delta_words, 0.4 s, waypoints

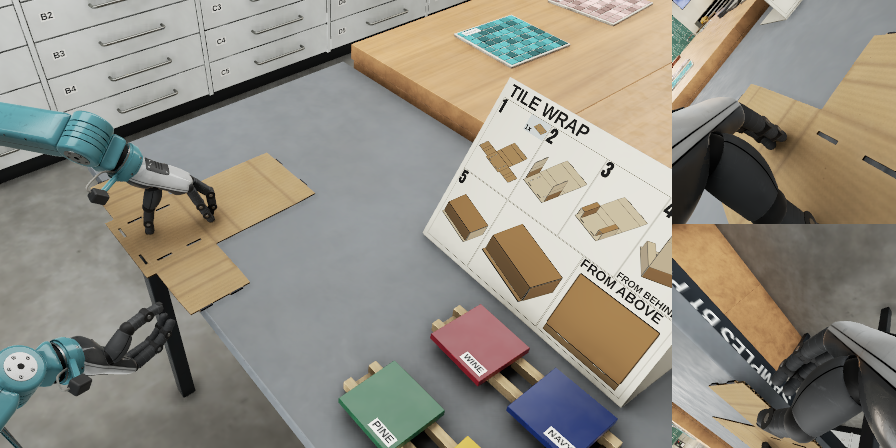R -274 771 625, 64 -21 74, 13 98 16, 27, tips 15 26 125, 21 68 126, 4 68 125. L -278 759 835, 4 100 1, -94 4 -33, 92, tips 14 7 124, 21 -100 126, 4 -101 125. Base. Camera 775, 0 68 74, 100 0 0

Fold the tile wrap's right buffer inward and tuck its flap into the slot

R right 2 away 2 close 3t500503500i500499500m500499500 L left 3 down 9 near 1 tipaway 0 open 4t506504500i500498500m500500500 B500500500
